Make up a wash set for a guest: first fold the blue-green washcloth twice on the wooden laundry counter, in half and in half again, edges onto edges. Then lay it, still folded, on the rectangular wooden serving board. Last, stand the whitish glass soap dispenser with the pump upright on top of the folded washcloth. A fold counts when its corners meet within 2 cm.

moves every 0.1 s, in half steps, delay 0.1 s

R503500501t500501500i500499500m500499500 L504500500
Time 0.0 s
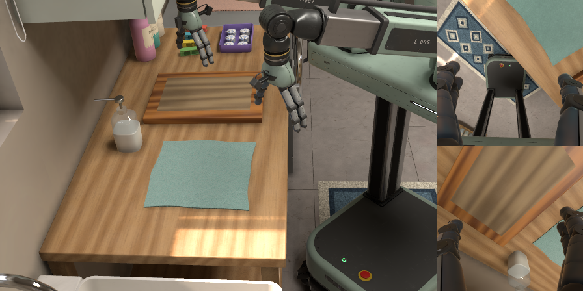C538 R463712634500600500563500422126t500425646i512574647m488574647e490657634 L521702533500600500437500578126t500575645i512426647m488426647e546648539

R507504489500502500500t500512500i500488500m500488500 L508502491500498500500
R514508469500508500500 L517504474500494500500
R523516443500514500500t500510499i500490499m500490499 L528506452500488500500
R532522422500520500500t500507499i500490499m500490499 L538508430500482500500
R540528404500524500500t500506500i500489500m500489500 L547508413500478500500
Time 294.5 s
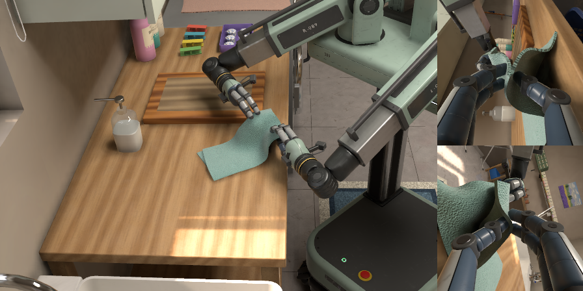C538 R506736579546513412483404477000t500490647i512505647m488506648e502717633 L522742562462505592507600497006t500513647i512492648m488487647e566727517

R496524509511500503500 Lt500493497i500505497m500504498
R499520507511500503500 Lt500489496i500507496m500507498
R500514504 Lt500487494i500509495m500509497
hold
Lt500488495
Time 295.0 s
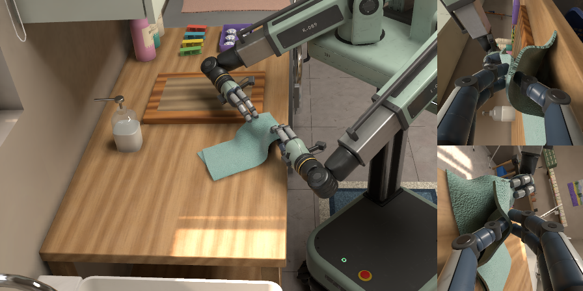C538 R505740581546519413484406471000t500490647i512505647m488506648e501717634 L522742562462505592507600497004t500512646i512493648m488489647e566727517

hold
hold
hold
hold
R515502498505500504500 L515504498501500502500
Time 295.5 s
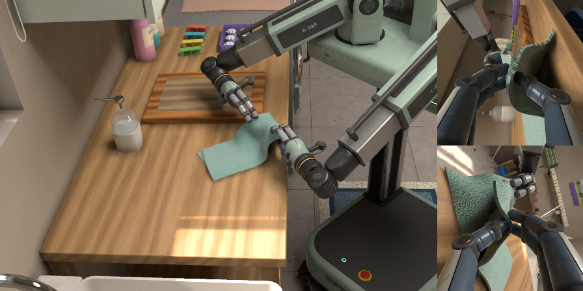C538 R505740581546520413484406470000t500490647i512505647m488506648e501717634 L522742562462505592507600497004t500512646i512493648m488489647e566727517

R526506497509498508500t500518491i500487494m500484492 L529506498504500502500
R534508495511494512500t500516492i500488495m500486493 L538510494
R534510495512492514500t500515493i500489495m500487494 L540514493504502502500
R531514494512492514500t500514493i500490495 L538520494504502502500
R531518494512492514500t500514494i500490496m500488495 L536526495505502504500
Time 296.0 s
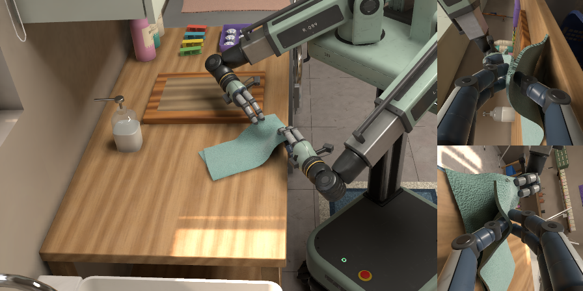C538 R510742580547530417492407463000t500489647i512505647m488506648e506714632 L528744561462503592505600499004t500512646i512493648m488489647e571730517

R530520492511492515500t500513494i500491496 L534532495m500507497
R527522491510490517500 L531536494503500505500
R525522491510490517500m500489495 L528536493501500506500
R522520490509490516500 L524538493499500505500
R519518489508490514500 L521536493499500505500
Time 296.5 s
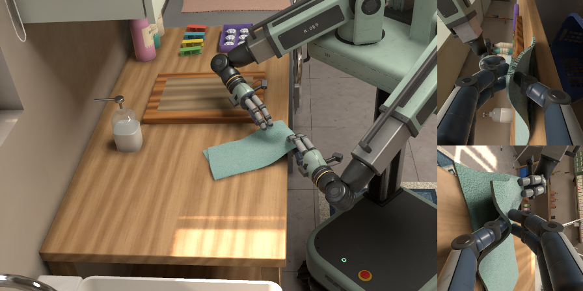C538 R516747578548542423507411456000t500489647i512505647m488505648e511711628 L535751559462500592501600501004t500512646i512493648m488489647e576737515

R517518490507492512500 L518534495498500504500
R512512493505494509500 L511522496
L508512498
hold
Rt500513494
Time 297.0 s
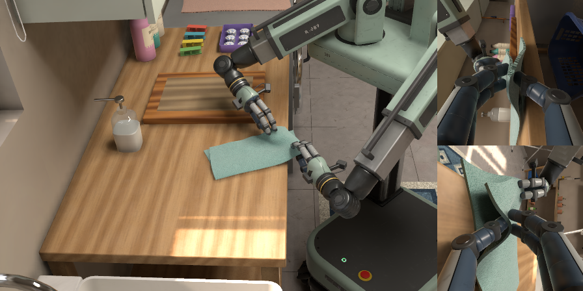C538 R517749577549546426512412454000t500489647i512505647m488505648e512711625 L536755559462500592500600500004t500512646i512493648m488489647e577741515

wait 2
R502504503502500503500 L502506499
R501508506 L502508499
R500510509505498504500 L503512498
R500510509505498504500 L504512500
R500510509505498504500 L504512500
R500510509505498504500 L504512500
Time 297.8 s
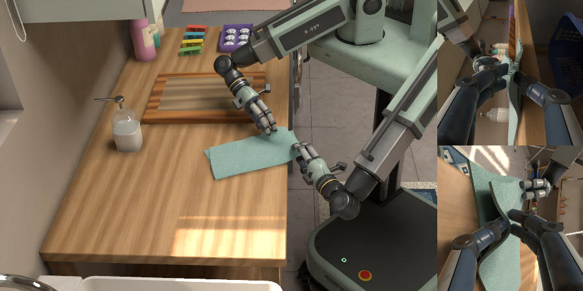C538 R517750579549549427514414452000t500489647i512505647m488505648e512710626 L536757559462500592500600500004t500512646i512493648m488489647e577742515

R499510510505498504500i500491496 L504512500
R498510508505498504500m500490496 L504510500
L504508500
hold
R501502502503500501500
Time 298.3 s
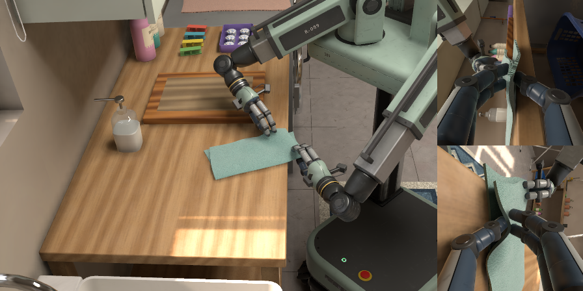C538 R517752580548552429517415450000t500489647i512506648m488505648e512710626 L536758559462500592500600500004t500512646i512493648m488488647e577744515

L503502498
hold
hold
R508500502499496503500
R514498504499494505500
R519498505499492505500
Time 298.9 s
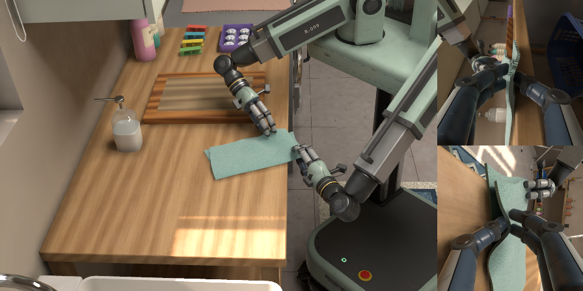C538 R517752580548553430518416449000t500489647i512506648m488505647e513710626 L536758559462500592500600500004t500512646i512493648m488488647e577744515

R520500507498490508500
R519502505498490508500
R521502504498490508500
R521500504499490507500
R521500504499490505500
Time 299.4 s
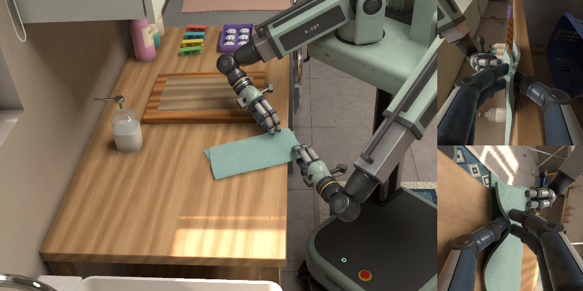C538 R521752581550554432526416452000t500489647i512505647m488505647e515709625 L537758559462500592500600500004t500512646i512493648m488488647e577744515

R514500504499494505500
R508502502
hold
hold
hold
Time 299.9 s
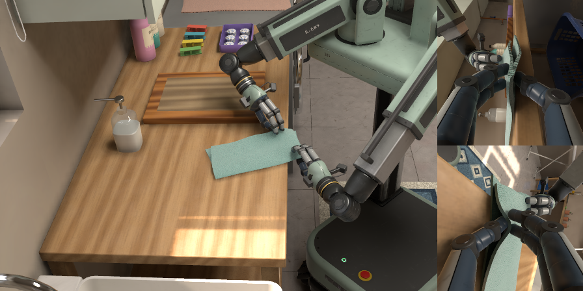C538 R523752582550555433529416454000t500489647i512505647m488505647e516709625 L537758559462500592500600500004t500512646i512493648m488488647e577744515

Rt500511496i500494497m500493497
R503498498502498499500t500502497i500502498m500502498
Rt500492498i500512499m500513499
R505496497t500489499i500515500m500516500
R505494497500500500500t500489500i500513500m500515500
R503492498t500494500i500507500m500508500
R500492500t500498500m500503500
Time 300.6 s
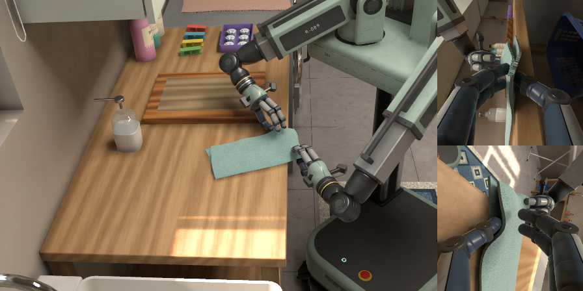C538 R523751582551555434529417453026t500478645i512520646m488521646e516708625 L537758559462500592500600500004t500512646i512493648m488489647e577744515

R498492504
R496490509
R492488514
R490486515501500502500
R486484515
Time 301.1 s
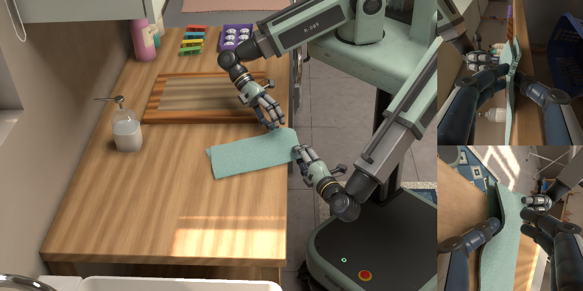C538 R521749584551555434529417453027t500477645i512521646m488522646e515706626 L537758559462500592500600500004t500512646i512493648m488489647e577744515

R484480512500500504500
R479474512500502504500
R476470514500502504500
R470464517499504503500
R464460518499504503500
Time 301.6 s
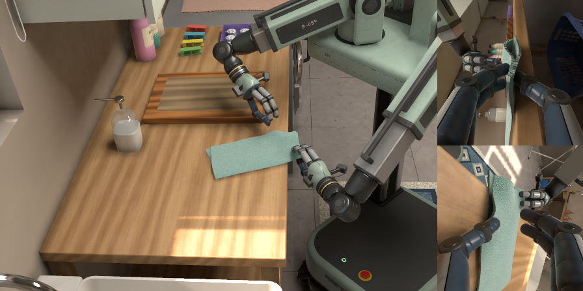C538 R516743587549557434531418453027t500478645i512521646m488522646e512701629 L537758559462500592500600500004t500512646i512493648m488489647e577744515

R458456519499506503500
R452452521499506503500
R447446524498508501500
R442442524498510501500
R440442525498510501500
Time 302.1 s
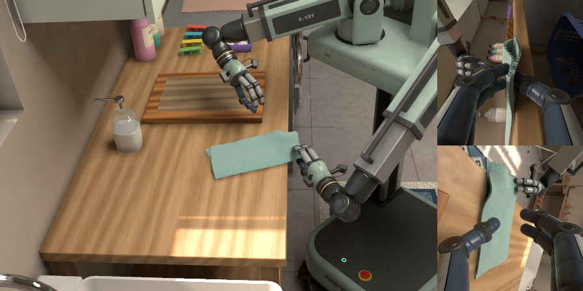C538 R505733591545557431530418452027t500478645i512521646m488522646e505693634 L537759559462500592500600500004t500512646i512493648m488489647e577744515

R457458518
R477476508
hold
hold
hold
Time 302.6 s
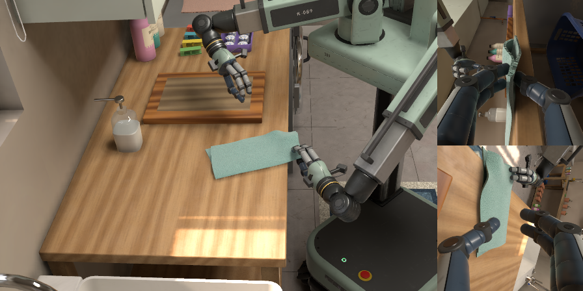C538 R499727593542557429529418451027t500478645i512521646m488522646e500689636 L537758559462500592500600500004t500512646i512493648m488489647e577744515

hold
L507502501498506501500
L513502502499512503500
L516502504499516503500
L516502504500518500500
hold
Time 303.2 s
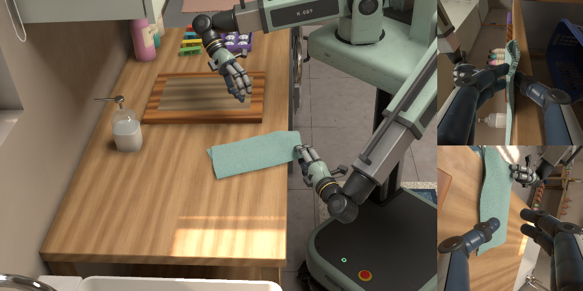C538 R499727593542557429529418451027t500478645i512521646m488522646e500689636 L539759560469500595499600500004t500512646i512493648m488489647e575744514

L508500502500508500500
hold
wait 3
L502502499
L502504499500498500500t500497498i500500498m500500499
Lt500513500i500484500m500486501
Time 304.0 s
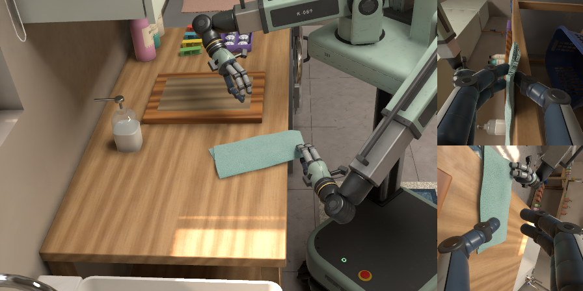C538 R499727593542557429529418451027t500478645i512521646m488522646e500689636 L539759560472500596500600500004t500512646i512493648m488489646e574744513

L504504500t500524499i500478499m500477500
Lt500524499i500476499m500478500
Lt500514499i500483499
L503502501m500494500
hold
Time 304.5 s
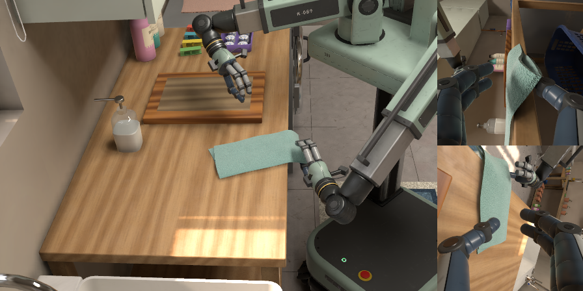C538 R499727593542557429529418451027t500478645i512521646m488522646e500689636 L540759560471500596500600500054t500536645i512466647m488465647e574744514

hold
L503502501
hold
L503502501
L503502505
L500502509
hold
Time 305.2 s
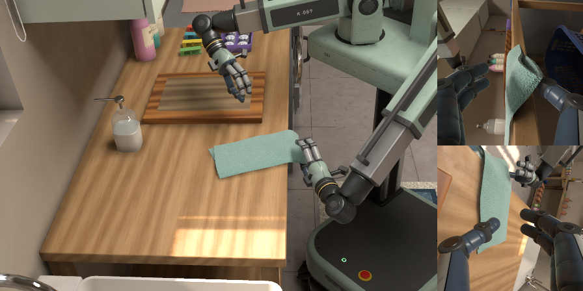C538 R499727593542557429529418451027t500478645i512521646m488522646e500689636 L539759561471500596500600500056t500537645i512464646m488464647e574744514

hold
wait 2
L504494500t500495500i500510500m500505500
L503488498502500499500
L503484498t500495500i500505500m500505500
L503486498t500495500i500504500m500505500
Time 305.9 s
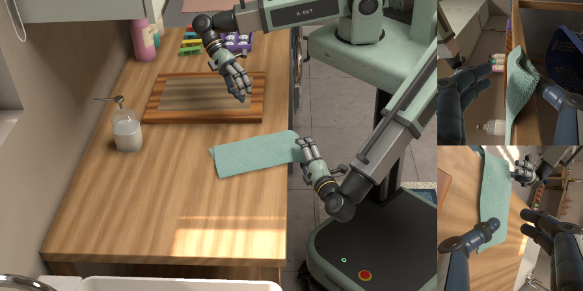C538 R499727593542557429529418451027t500478645i512521646m488522646e500689636 L539758561471500596500600500046t500533645i512472647m488468647e574743515

L503490498t500495500m500506500
L502494499t500499500i500501500m500501500
L502496503t500496499i500504499m500504499
L500500509t500500501i500501500m500501500
L498502517t500497500i500502500m500503500
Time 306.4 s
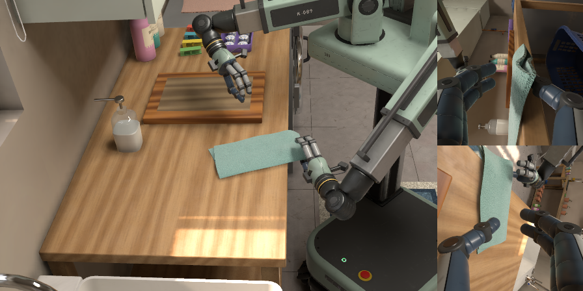C538 R499727593542557429529418451027t500478645i512521646m488522646e500689636 L539756561471500596500600500037t500528645i512475646m488473646e574742515

L497502523t500494499i500504499m500505499
L494502529t500499500i500499500m500501500
L493502532m500499500
L495502524
hold
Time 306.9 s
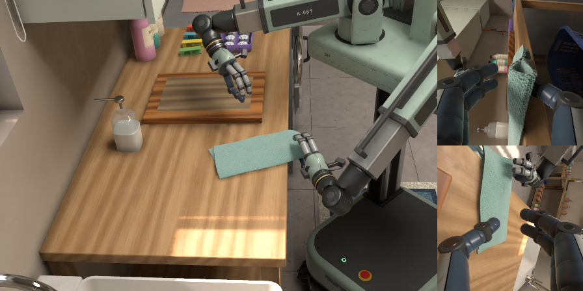C538 R499727593542557429529418451027t500478645i512521646m488522646e500689636 L538756567472500596500600500034t500526645i512475646m488475646e573742520

Lt500501500
hold
hold
L500500509493502499500
L500498516485502497500
L497498523479502496500
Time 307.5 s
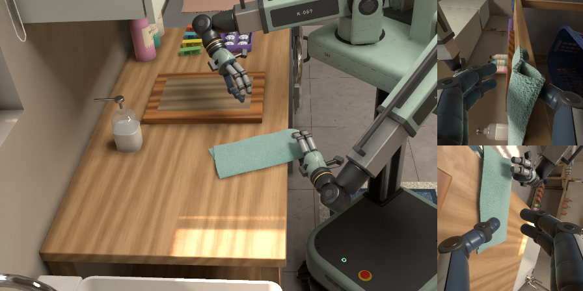C538 R499727593542557429529418451027t500478645i512521646m488522646e500689636 L537756568472502596501600498036t500527645i512474646m488475646e573740521

L498498524479500496500
L498498524479500496500
L498498524481500495500
L495498524480498493500
L497498523481498495500
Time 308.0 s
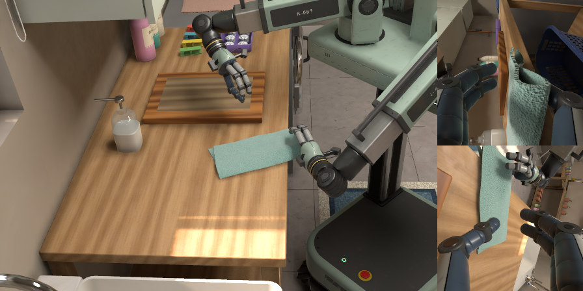C538 R499727593542557429529418451027t500478645i512521646m488522646e500689636 L536756573473517595504599484036t500527645i512474646m488475646e572731527

L498498517486500496500
hold
L501502502497500499500
hold
hold
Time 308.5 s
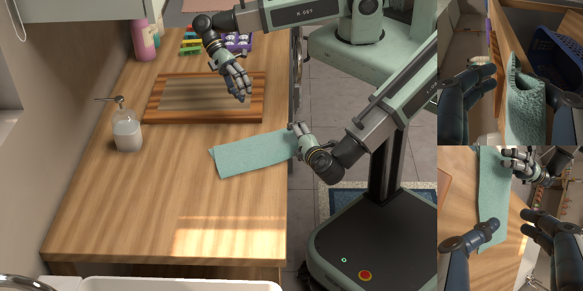C538 R499727593542557429529418451027t500478645i512521646m488522646e500689636 L535756576473525593507597476036t500527645i512474646m488475646e572728529

L503500501
hold
hold
L501500502
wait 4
L505498497
L507496492
L507496489
L508498486
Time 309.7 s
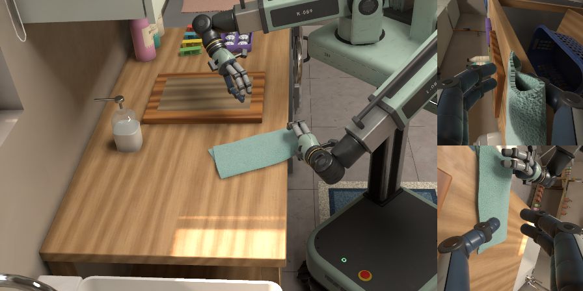C538 R499727593542557429529418451027t500478645i512521646m488522646e500689636 L536755576473525593507597476036t500527645i512474646m488475646e573727529

L507500484
L508500482
L509500479
L510502478
L509502483
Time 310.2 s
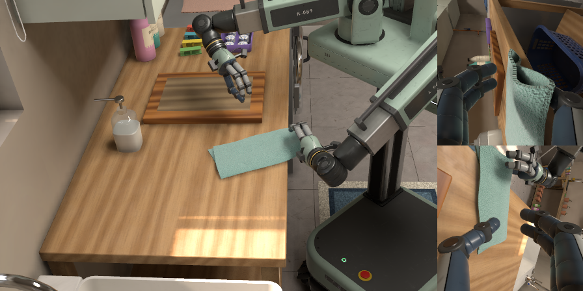C538 R499727593542557429529418451027t500478645i512521646m488522646e500689636 L537755572473525593507597476036t500527645i512474646m488475646e574727526

hold
hold
hold
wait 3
L502502496
hold
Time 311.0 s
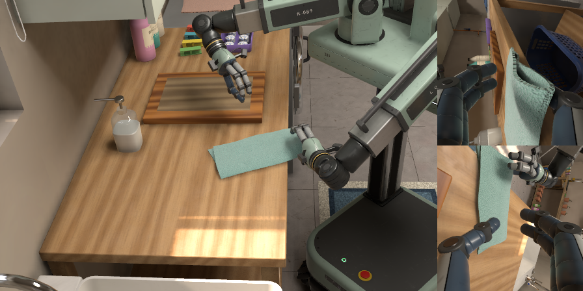C538 R499727593542557429529418451027t500478645i512521646m488522646e500689636 L537755570473525593507597476036t500527645i512474646m488475646e574727525

hold
hold
hold
L503502501508500502500t500495500i500504500m500505500
L503502498516500504500
L504502495520500507500t500495500i500504500
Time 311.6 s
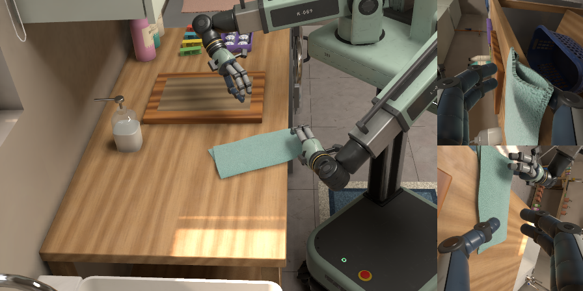C538 R499727593542557429529418451027t500478645i512521646m488522646e500689636 L537755570473521594506598480029t500524645i512477646m488478646e574729524

L506504494520502507500t500495500i500504500m500505500
L504504495519502505500t500495500i500504500m500505500
L504504495516502504500t500495500i500504500m500505500
L505504497514502504500t500495500i500504500m500505500
L503502498t500495500i500504500m500505500
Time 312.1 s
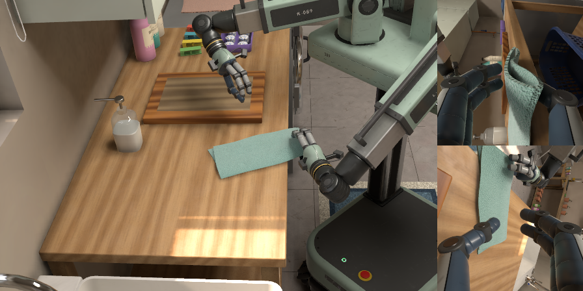C538 R499727593542557429529418451027t500478645i512521646m488522646e500689636 L538755569473508596502600493016t500517645i512482646m488484646e573737522

L503502498505500501500t500495500i500504500m500505500
Lt500495500i500504500m500505500
Lt500495500i500504500m500505500
Lt500495500i500504500m500505500
Lt500494500i500505500m500506500
Lt500498499i500505500m500507499
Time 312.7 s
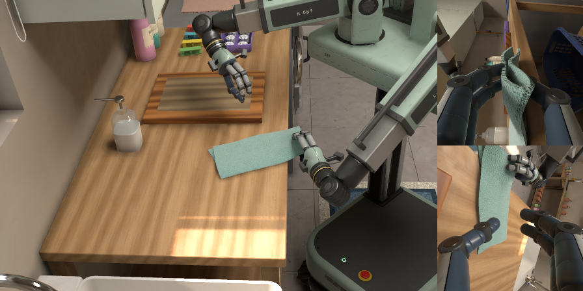C538 R499727593542557429529418451027t500478645i512521646m488522646e500689636 L538755569473505596501600495006t500511647i512487647m488490648e573738521

Li500506500m500508499
Li500507499m500504498
Li500508499
Li500508499
Li500508499
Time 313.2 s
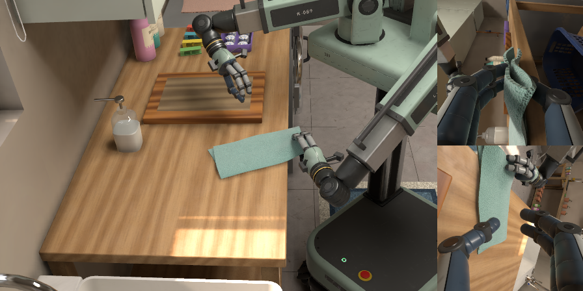C538 R499727593542557429529418451027t500478645i512521646m488522646e500689636 L538755569473505596501600495005t500514647i512492648m488491648e573738521

Lt500494497i500505497m500505498
Lt500489496i500507496m500508497
Lt500485494i500510495m500511496
Lt500485494i500511495m500511495
hold
L503498501
L499486498503500498500
L494468497508502493500
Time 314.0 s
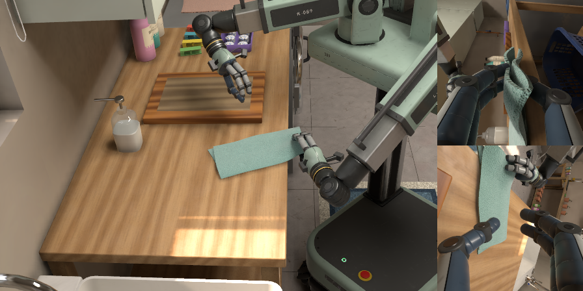C538 R499727593542557429529418451027t500478645i512521646m488522646e500689636 L538755569473505596502600495003t500513647i512493648m488493647e573737522

L488458495511502491500
L485454495513500490500
L483456494513500490500
L480456493515498489500
L474458492516498491500
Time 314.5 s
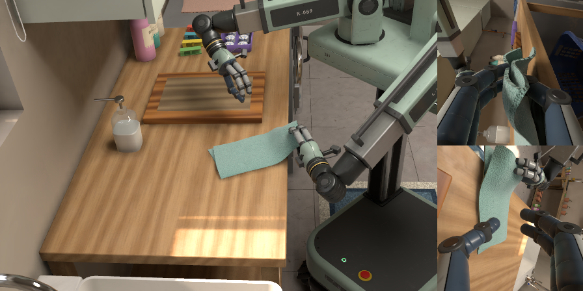C538 R499727593542557429529418451027t500478645i512521646m488522646e500689636 L535746568474500596508600503003t500513646i512493648m488492647e570733520

L472458491517498490500
L466460489518496492500
L466464489518496492500
L474476492513496495500
hold
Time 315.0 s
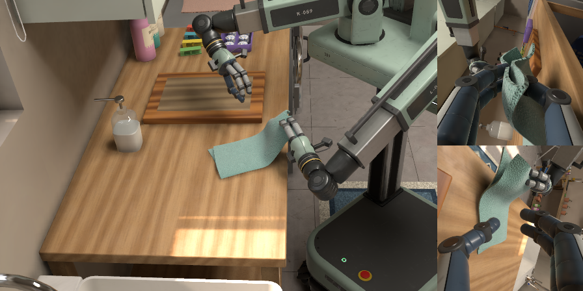C538 R499727593542557429529418451027t500478645i512521646m488522646e500689636 L528737566471490595515598515003t500513646i512493648m488492647e565731519

L496496498
hold
L502500499502500499500
hold
hold
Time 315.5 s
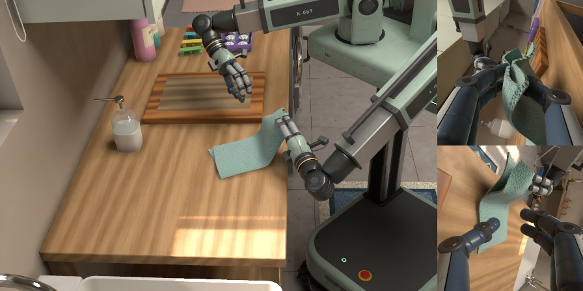C538 R499727593542557429529418451027t500478645i512521646m488522646e500689636 L526736566471488595516597517003t500513646i512493648m488492647e564731519

hold
R514506501500508491500t500489500i500511500m500511500 L497500499501500497500
R525510504500514479500t500481500i500519500m500518500 L492500498
R532514504501516469500 L487498498501500495500
R534516504502516467500m500510500 L487498498501500495500
R532516500503514468500t500497500 L488498500503500494500
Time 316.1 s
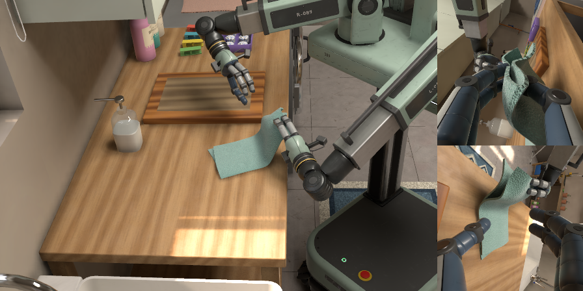C538 R503728594544552426515415449060t500461645i512538647m488537647e503693638 L524736566470488595518597518003t500513646i512493648m488492647e563731519

R531516498503514468500 L490498499501500495500
R529514498502512471500 L490498499501500495500
R527514494503512473500 L492498498501500495500
R526514492502510476500 L493500499
R526514490502510476500 L495500499502500496500
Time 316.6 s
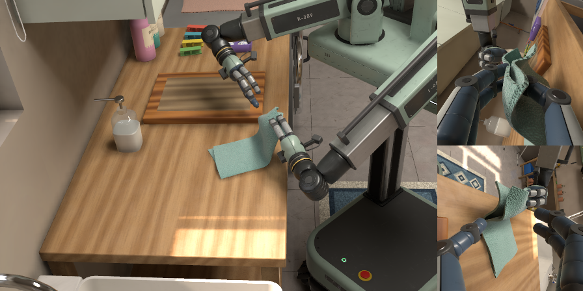C538 R509731593547543423491415448064t500459645i512540646m488540647e507699639 L522735565470488595522596519003t500513646i512493648m488492647e560731519

R525514488501508477500 L495500499
R524512486502508478500 L495500499501500497500
R523512484501508481500 L496500500501500497500
R521512484502506483500
R515510487500504488500 L500502500
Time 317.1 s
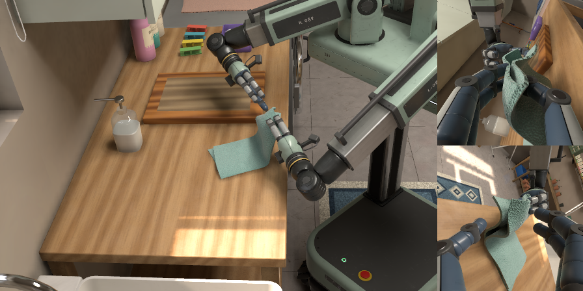C538 R513734590548536420475418448064t500459645i512540646m488540647e510704638 L520735565470488595524595520003t500513646i512493648m488492647e559731518

hold
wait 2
R503500501
hold
R503502498494500497500
R506508494480502493500
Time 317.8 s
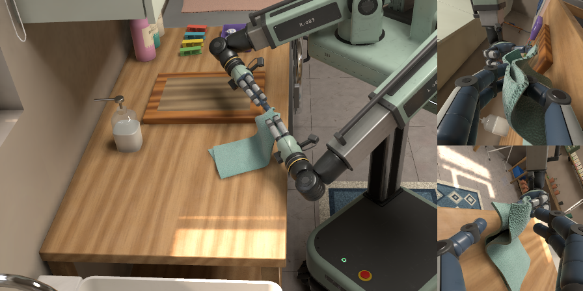C538 R514734589549534419471419448064t500459645i512540646m488540647e510705637 L520735565470488595524595520003t500513646i512493648m488492647e559731518

R507512489472502491500
R507514484470504492500
R509512483477504492500
R512510481485504495500
R513508479491502496500
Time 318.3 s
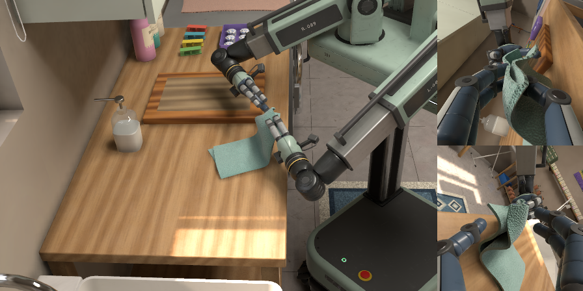C538 R515736586548517414465414464064t500459645i512540646m488540647e510715638 L520735565470488595524595520003t500513646i512493648m488492647e559731518

R515508478495502499500
R514508476496502498500
R516508475
R516506479
hold
